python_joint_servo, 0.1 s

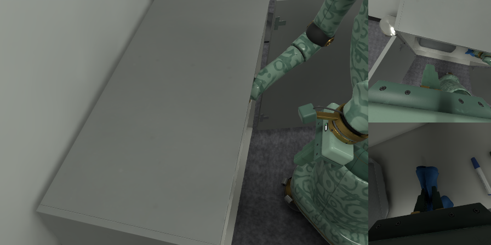R joints -4 18 -2 87 5 -66 85, 377 -428 558, 33 -42 -85, -79 -62 0, 13. L joints 88 34 -68 109 106 -102 58, 527 74 991, 29 -31 -90, -72 -70 1, 0. Torso joints 264. Camera 914 337 1613, -29 -58 -76, -86 50 -6
right.servo_j([-0.061, 0.314, -0.035, 1.524, 0.084, -1.147, 1.478])
right.gripper.move(0.013)
left.servo_j([1.544, 0.590, -1.186, 1.911, 1.848, -1.783, 1.010])
left.gripper.move(0.000)
torso.move(0.264)

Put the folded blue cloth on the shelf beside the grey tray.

right.servo_j([-0.039, 0.310, -0.044, 1.470, 0.061, -1.111, 1.484])
right.gripper.move(0.009)
left.servo_j([1.544, 0.589, -1.186, 1.910, 1.848, -1.783, 1.009])
